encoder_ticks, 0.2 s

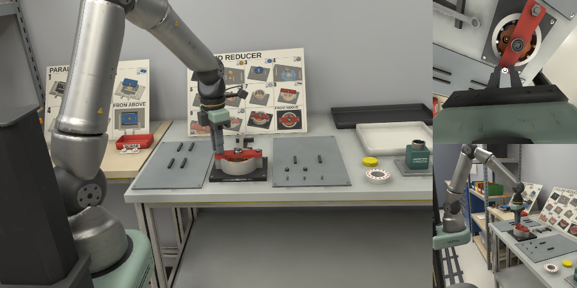R joints 38 18 9 115 -4 47 -146, 423 -223 71, 0 0 -100, -87 -50 1, 20. Torso joints 478. Base. Camera -603 -403 518, 91 16 -39, 14 -99 -10
2478,2256,2151,3354,2000,2587,385,20,478,0,0,2048

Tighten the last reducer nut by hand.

2478,2256,2151,3354,2000,2587,384,0,478,0,0,2048
